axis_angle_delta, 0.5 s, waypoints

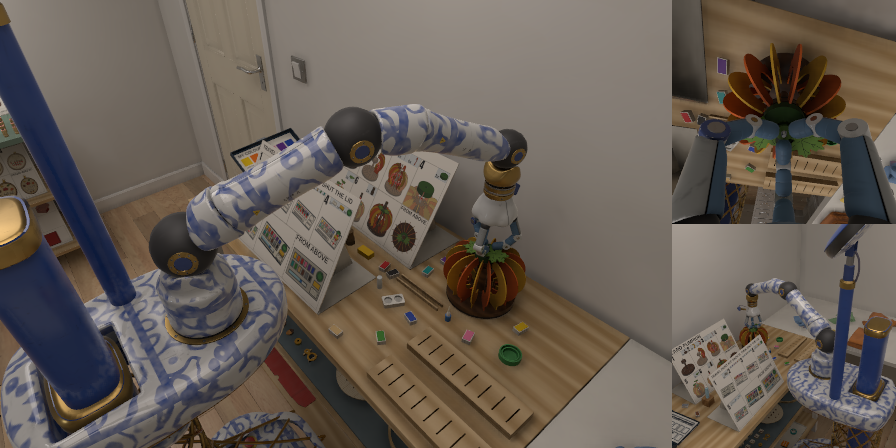R 641 -208 149, 0 0 -100, -30 -95 0, 14, tips 0 -15 132, 14 7 132, -13 7 132. Base. Camera -58 -645 821, 45 66 -60, 80 -60 -6

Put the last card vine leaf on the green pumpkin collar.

position: -0.1 0.1 -0.3; rotation: 0.01 -0.02 -1.00 0.4; gripper: 0.0; thumb: 0.0 0.3 -0.2; index: -0.4 -0.2 -0.2; middle: 0.2 -0.3 -0.2
base: 0.0 0.0 0.0
